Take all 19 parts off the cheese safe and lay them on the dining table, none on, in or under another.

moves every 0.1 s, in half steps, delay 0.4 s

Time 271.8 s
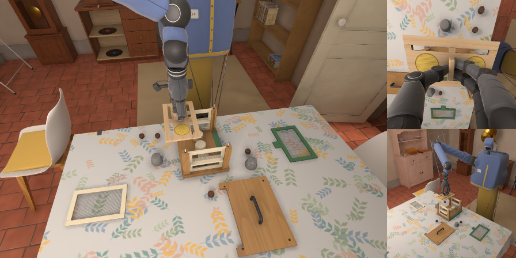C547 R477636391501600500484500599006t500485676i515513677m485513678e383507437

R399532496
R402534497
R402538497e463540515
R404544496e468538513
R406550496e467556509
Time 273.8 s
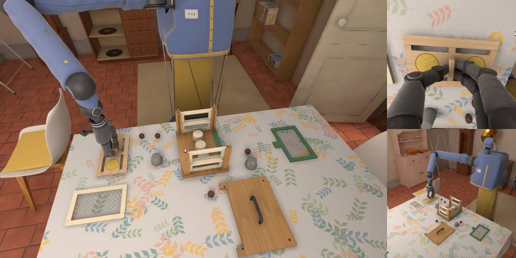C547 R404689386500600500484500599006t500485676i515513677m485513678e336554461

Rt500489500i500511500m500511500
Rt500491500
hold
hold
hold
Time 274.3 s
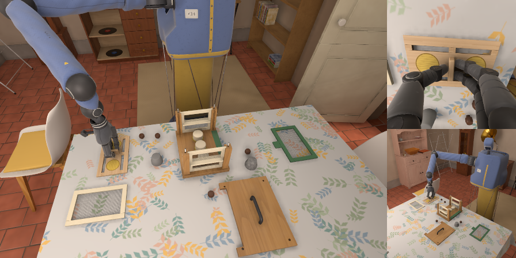C547 R404689386500600500484500599019t500478676i515519678m485519678e336556462

hold
R501498504e520514472
Re520516472
hold
hold
hold
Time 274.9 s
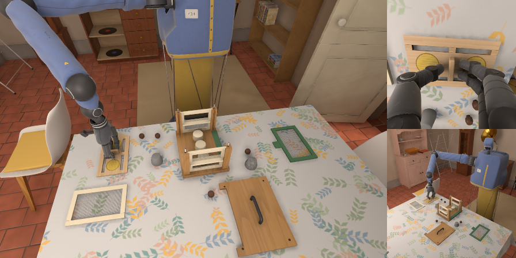C547 R405689386500600500484500599032t500472676i515526678m485526678e335556462

hold
R501498502
hold
R500498500
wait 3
R501472504
R504444505t500503500i500497500m500496500
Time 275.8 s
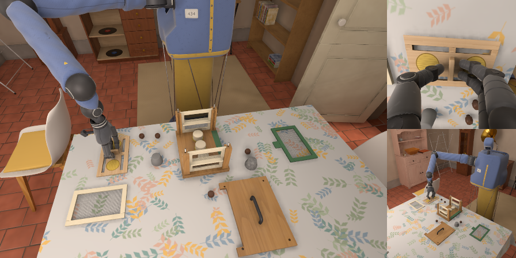C547 R404688386500600500484500599032t500472676i515526678m485526678e335557462

R523422511t500504500i500496500m500495500
R544418519i500496500
R570420525t500503499m500497499e540464455
R585428533t500510497i500493498m500492498
R594436536t500502500i500498500m500498500
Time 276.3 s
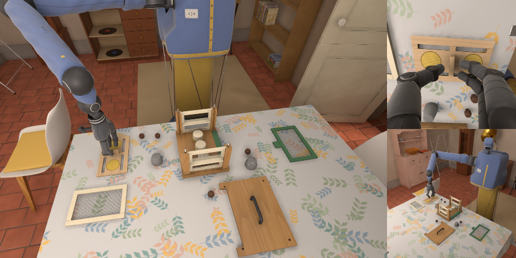C547 R407676387500600499484501599026t500475676i515524678m485523678e334554464

R597444537t500506498i500495498m500494498
R601448538t500495502i500503501m500504501e568450433
R602450540t500496502e578436432
R604452539e579444434
R606456539e581464433
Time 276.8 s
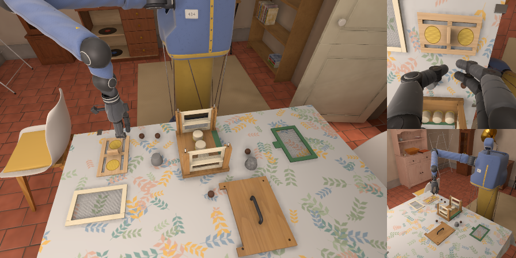C547 R430659395500600499484501599013t500482674i515518676m485517676e340545458

R606460540e583466434
R606460540e595444439
R606462540e601444441
R609464542e601460441
R609470542e599478442
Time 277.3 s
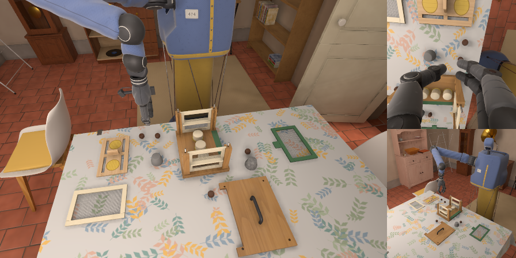C547 R454648404499600499484501599022t500477677i515522678m485521678e357530445

R611474541e601482443
R611478541e604490444
R606484540e603494449
R590500537e592508453
R568516528e573520459
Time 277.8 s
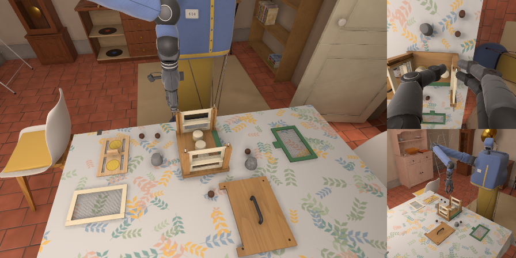C547 R482639414499600499484500599022t500477677i515522678m485521678e381516434

R537526515
R515528508
R501522504
R501510502
R501504504
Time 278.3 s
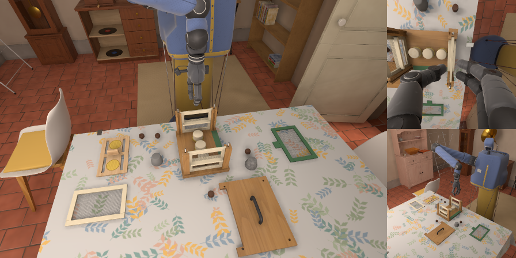C547 R502641421499600500484500599022t500477677i515522678m485521678e400514425

hold
hold
hold
hold
hold
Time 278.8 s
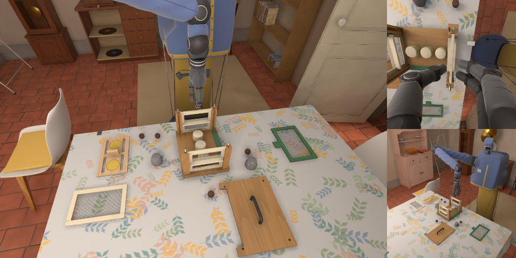C547 R502643421500600500484500599022t500477677i515522678m485521678e401517424

R503500503
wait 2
R501520504
R501540504t500504500i500497500m500496500
R501554504t500505500i500496500
R501554502t500505500i500496500m500495500e516548478
R501548504t500505500i500496500m500495500e515542480
R504536505t500505500i500496500m500495500
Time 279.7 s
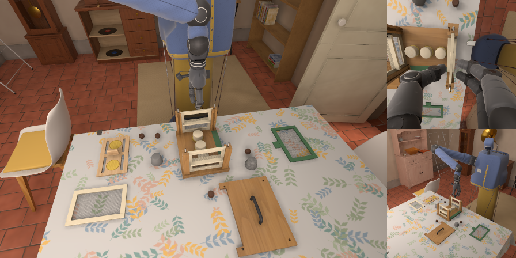C547 R502648421500600500484500599018t500479677i515520678m485520678e401520422

R504518505t500505500i500496500m500495500
Rt500505500i500496500m500495500
Rt500500499i500496500m500501500
Rt500502499i500499500m500498499
Rt500512495i500493497m500490496
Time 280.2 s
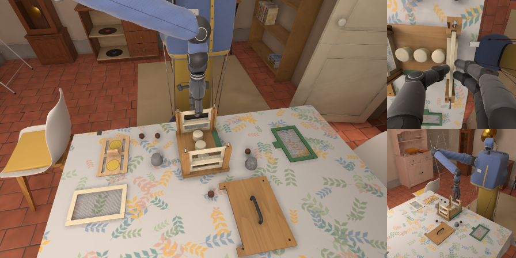C547 R502658421500600500484500599006t500486677i515515678m485514678e403526419

Rt500523489i500486493m500482492
R503498503t500529484i500480490m500477489
R503484503
R501464504t500527485
R501438504i500480491
R503416503e493460517
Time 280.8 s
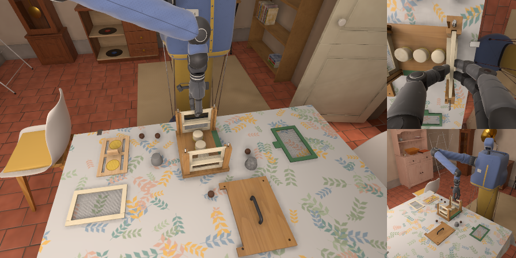C547 R502658421500600500484500599002t500488676i515512677m485513678e403526420

R503398503e493448523
R503392501e491450524
R503392501e493452523
R504398501e499452523
R505414503e510436530
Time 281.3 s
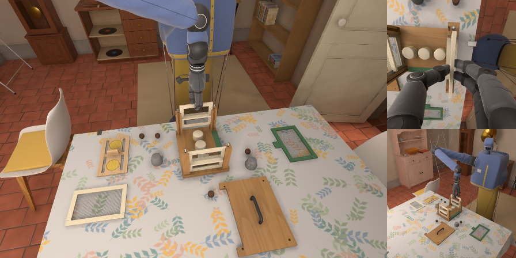C547 R502640421500600500484500599002t500488676i515512677m485512678e400515425

R505434503e515444527
R503460503e514474510
Re512504492
hold
hold
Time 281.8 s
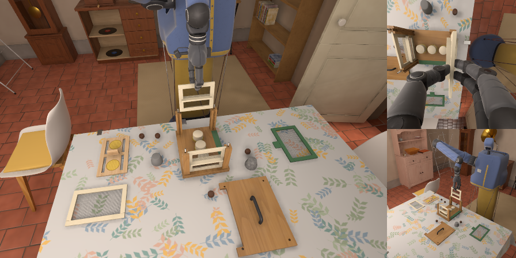C547 R502617421500600500484500599002t500488676i515512677m485512678e397496436

hold
hold
hold
R506500504
R506500504
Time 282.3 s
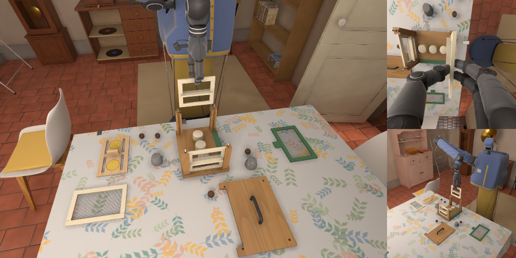C547 R502614421500600500484500599002t500488676i515512677m485512678e397495437

R504500505
hold
hold
R503486484
R505474458
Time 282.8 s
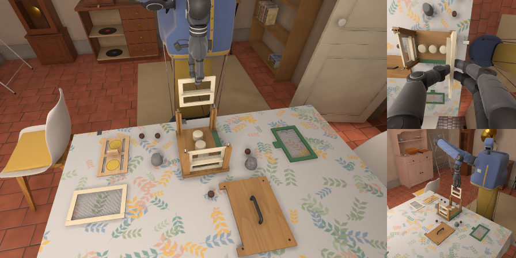C547 R502614421500600500484500599002t500488676i515512677m485512678e397495437

R508474428496500499500
R506482405493500498500e529510480
R506492392489500499500e534514476
R505498389487500498500e537520473
R506504391482500497500e536526469
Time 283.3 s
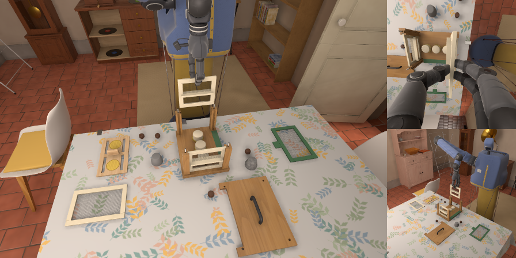C547 R503610413500600499484501599002t500488676i515512677m485512678e398494437

R506506391480500498500e535526467
R507512388480500496500e539530466
R507514388480500496500
R506518391480500496500
R506520391478500497500
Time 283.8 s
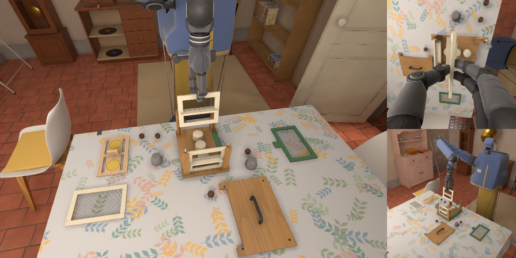C547 R504610379502599487484513598002t500488676i515512677m485512678e402495435

R506524392478500499500e546546460
R506528392480500496500e549548458
R509532394480500496500e547554457
R507536394478500497500e546560455
R508540396478500497500e550566454
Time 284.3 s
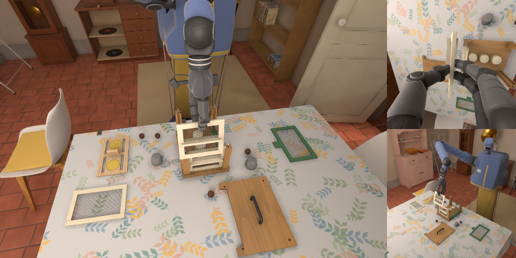C547 R505615352504596474484527595002t500488676i515512677m485512678e407501429

R506544397480500496500e550572454
R504552399480500496500e547586451
R506558403478500497500e537610447
R506564410478500497500e538614449
R505572414480500496500
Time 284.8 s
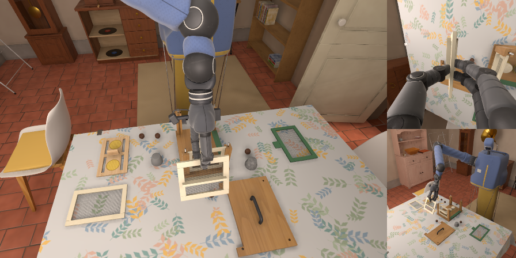C547 R506624323507591459485541590002t500488676i515512677m485512678e414510423

R508580422480500496500
R507590432482500496500
R506598448486500496500
R504604461489500497500e546632466
R503594478e538622475
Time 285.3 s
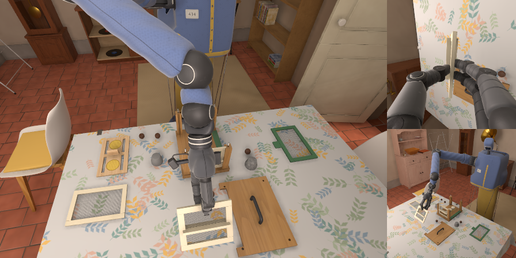C547 R507644296509583445486556582002t500488676i515512677m485512678e418530414

R500578494
R503552503
R504534505t500520490i500484493m500483493
R502520506t500507497i500494498m500494498
R501510504t500499500i500501500m500501500
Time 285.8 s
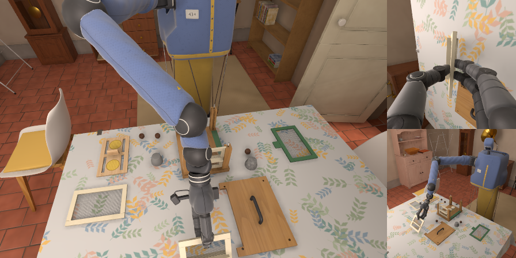C547 R507666287510580440487561579002t500488676i515512677m485512678e421550409

R500512506t500498500i500502500m500502500
R499518511t500501500i500500499m500500499
R499528515t500499500i500500499m500500499
R498536520t500493500i500506500m500506500
R499548523t500483500i500516500m500515500
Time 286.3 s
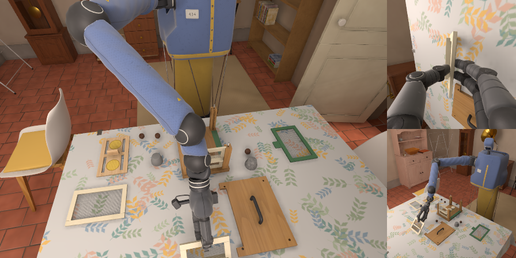C547 R507672288510579440487561578006t500486676i515515678m485515678e421554409

R499550523
R498546520t500492500i500508500m500508500
R497538516m500502500
R499524515m500499500e535542492
R499510515e534532493
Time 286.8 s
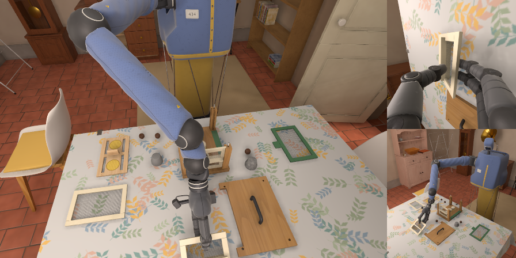C547 R507682292510579440487561578032t500472677i515527678m485527678e420560409

R499500517i500498500e530526494
R496502520
R497496518
R496502520
R497502524
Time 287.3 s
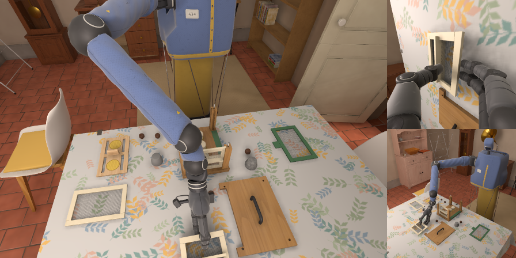C547 R506687296510579439487562578036t500470677i515528678m485528678e419562409

R496502527
R498500520
hold
hold
hold
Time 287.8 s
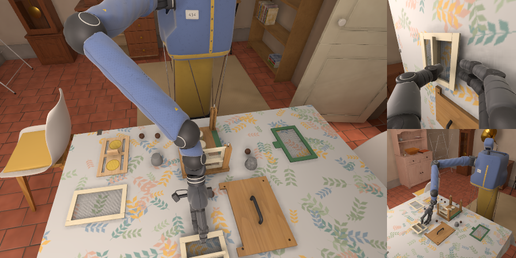C547 R505687302510579439487561578035t500470677i515528678m485528678e415561410

hold
hold
R498500501
hold
hold
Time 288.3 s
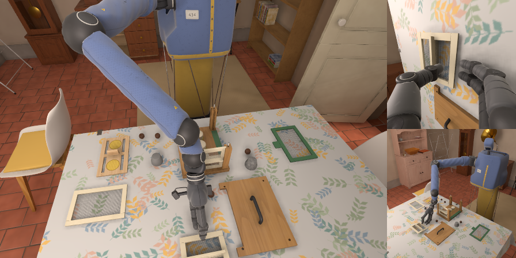C547 R505687302510579439487561578035t500470677i515528678m485528678e415560410

hold
R501476504
R501450508t500504500i500497500m500496500
R503426528504500501500t500505500i500496500m500495500
R508420554513500502500t500505500m500495500e516466499
R511418572523500505500t500501500i500500501m500499500e527454499
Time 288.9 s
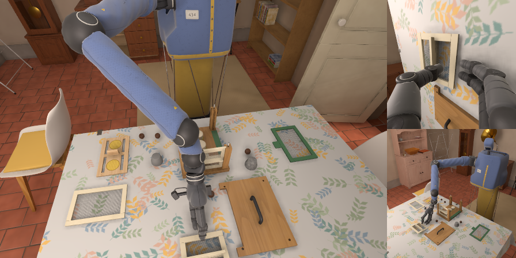C547 R505686302510579439487561578035t500470677i515528678m485528678e414560410

R512424580530500507500t500506498i500496499m500495499
R513430589534500508500t500501500i500497500m500499500
R513432589536502507500t500505499i500496499m500496499
R512436593538502506500t500499501i500500501m500501501
R513438595539500508500i500500501e556474492
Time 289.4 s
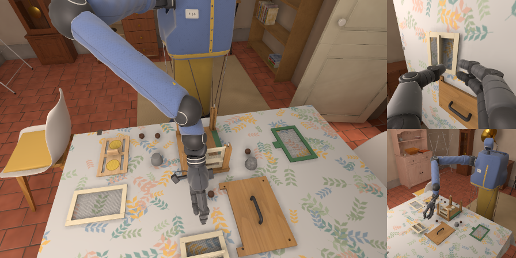C547 R506668314509585448486553584026t500475677i515524678m485523678e411544413

R513442597537500509500e560478490
R516444598536500507500e560482490
R514450599534500508500e556486492
R513454595530500507500e560468497
R513468584522500503500e552472497
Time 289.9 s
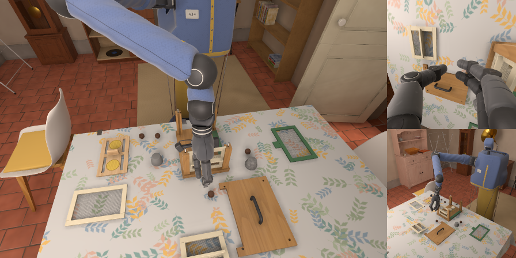C547 R508651338504597476484525596022t500478676i515522678m485522678e413531415

R511484566513502502500e538494494
R505508540
R503522516
R501522504
R501512502
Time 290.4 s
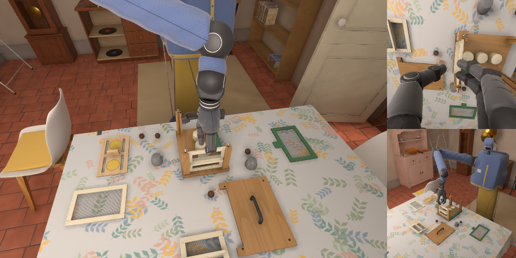C547 R511640361501600498484502599022t500477677i515521678m485522678e416521418

hold
R502500506
hold
hold
hold
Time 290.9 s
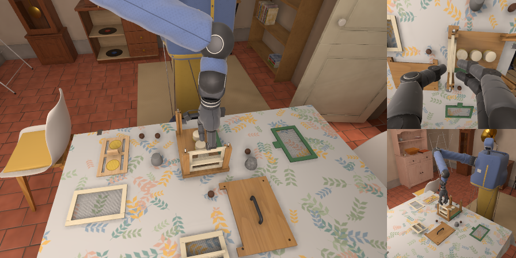C547 R511643364500600500484500599022t500477677i515521678m485522678e417523417

hold
hold
R503502503
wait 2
R501500504
hold
R503510503
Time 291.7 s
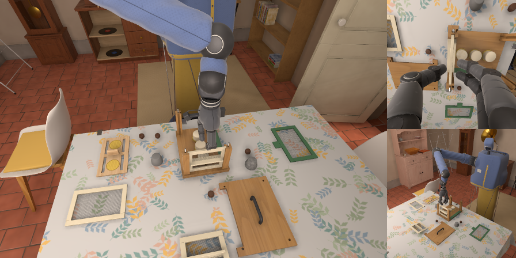C547 R512644364500600500484500599022t500477677i515521678m485522678e417523417

R504526505
R504544505t500505500i500494500m500494500
R505554503500498500500
R503552503t500505500i500494500m500494500
R501542504t500505500i500494500m500494500
R501526504498500501500t500505500i500494500m500494500
R501512504t500505500i500494499m500494499
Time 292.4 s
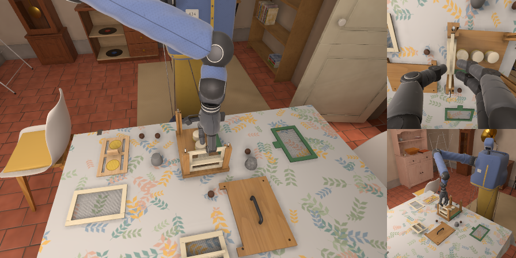C547 R512651364500600500484500599015t500481677i515517678m485518679e418528415

Rt500501499i500498499m500498499
Rt500511495i500491496m500491496
Rt500521489i500484492m500484492
Rt500528484i500478489m500478489
Rt500527486
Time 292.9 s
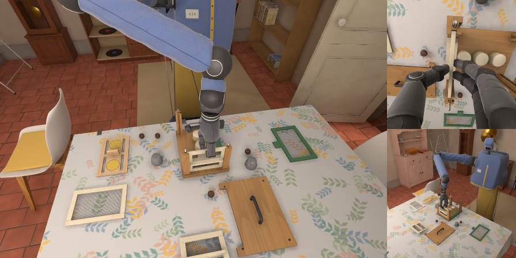C547 R512658365500600500483500599005t500485677i515512679m485512679e419531414

R501490504t500526486m500479490
R501474504e530500494
R503450503
R503424503
R503404501
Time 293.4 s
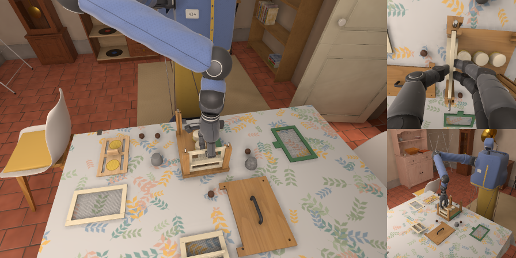C547 R512657365500600500483500599002t500487676i515511678m485511678e418531414

R501394502e528456509
R503392503e542432518
R503394503e544432519
R503402503e540454512
R501422502e537476504
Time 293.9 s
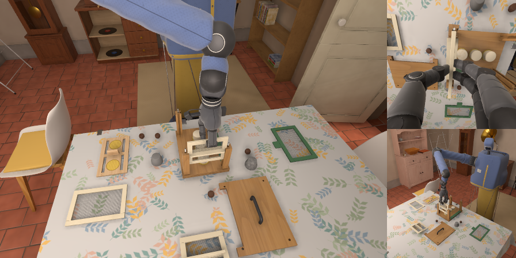C547 R512634364500600500483500599002t500487676i515511678m485511678e417519418

R503450501
hold
hold
R501500504
hold
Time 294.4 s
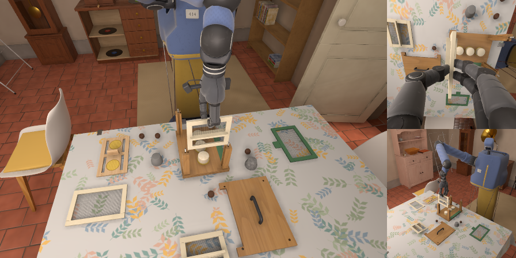C547 R512615365500600500483500599002t500487676i515511678m485511678e418502425

hold
R490490495
R473484482498500501500
R452498463491500499500
R435520452487500498500
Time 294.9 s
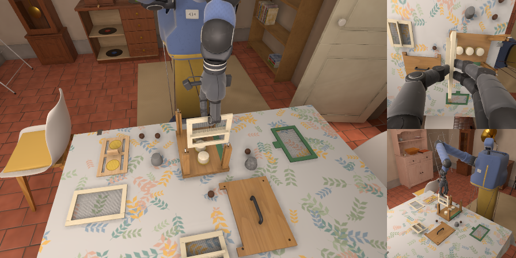C547 R512614364500600500483500599002t500487676i515511678m485511678e419502426

R423540448480500496500
R423550446473500496500e451546491
R425556447471500495500e449550492
R431556451469500496500
R434562454469500496500
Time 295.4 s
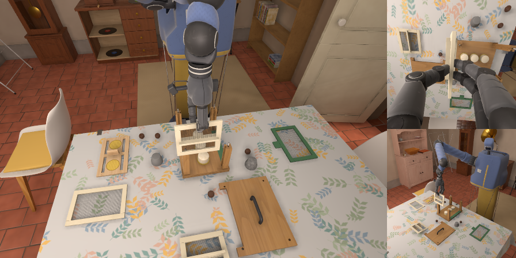C547 R497618352502599489483512598002t500487676i515511678m485511678e408504427

R434568454468500494500
R436576454468500494500e439606487
R439578457468500494500e443612487
R443586462471500495500
R451588466471500495500
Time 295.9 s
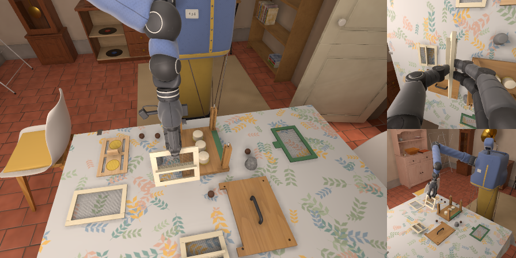C547 R478634337506593463484537591002t500487676i515511678m485511678e388515430

R462592475473500496500
R468594481478500497500
R482582489486500496500
R492566496e506584479
R501544502e512570479
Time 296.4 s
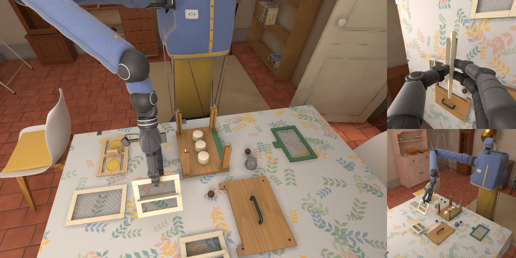C547 R466654327509583444486556581002t500487676i515511678m485511678e371536432

R499534504t500520490i500484493m500484493e520550478
R501516504497500499500t500507497i500494498m500494498
R502508506t500499500i500501500m500501500
R501510508t500498500i500502500m500502500
R500518513t500501500i500500499m500500499
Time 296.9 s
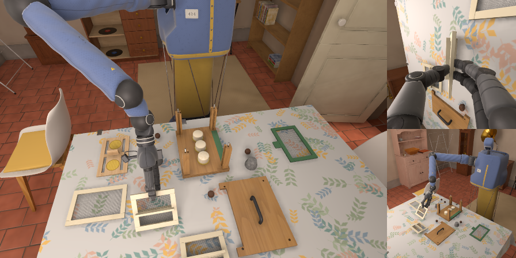C547 R463670325510579440487561578002t500487676i515511678m485511678e368550432

R499528515t500500499i500500499m500500499
R497536518t500494500i500507500m500507500
R499546522t500484500i500516500m500516500
R499550523m500515500e527536478
R498546520t500492500i500508500m500508500
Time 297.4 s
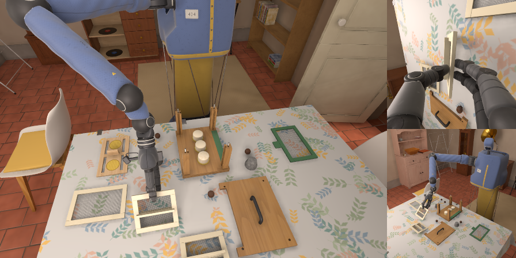C547 R462675328510579439487562578007t500485676i515514678m485514678e367553432

R499538515t500499500
R499526517i500499500m500499500
R499508517
R497500518
R497500518
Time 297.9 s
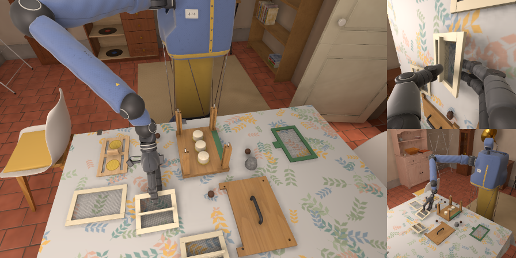C547 R462686331510579439487562578036t500470676i515528678m485528678e367559431

R497500518
R498500520
R497500524e506528494
R497500528e497542497
Re504538492
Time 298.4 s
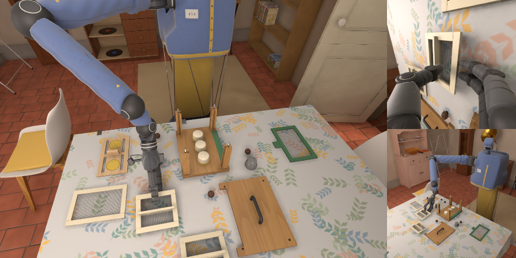C547 R461687336510579439487562578034t500471676i515527678m485527678e365560433

R501500508
hold
hold
R501476504
R503456509t500495500i500505500m500505500
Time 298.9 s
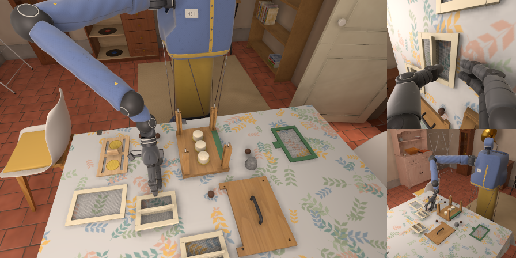C547 R460687340510579439487562578034t500471676i515527678m485527678e361564435

R518450530503508501500t500487500i500513500m500513500
R534460552507516502500
R548466562513528502500
R549474566518540503500
R553474569522550501500
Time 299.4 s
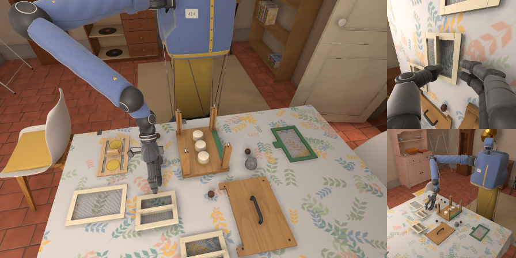C547 R461681342509579440488561578045t500466676i515532678m485532678e360560436

R551474570523556501500
R549474570525560498500e642458434
R552476573526562496500e646426445
R552476573525562492500e635408463
R551478576524564490500e608436475
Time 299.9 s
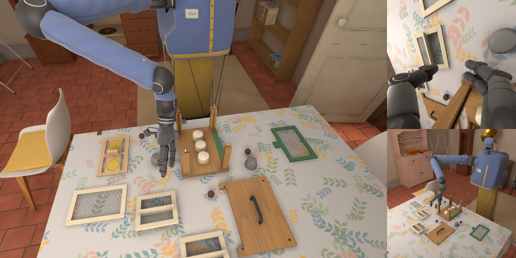C547 R473673360492587452519548585060t500458676i515540678m485540678e381554423

R549478577523564486500e570476483
R549482577521562482500e547488489
R548486575519562481500e527500491
R551486576518562479500e504520492
R550488580514558478500e487538494
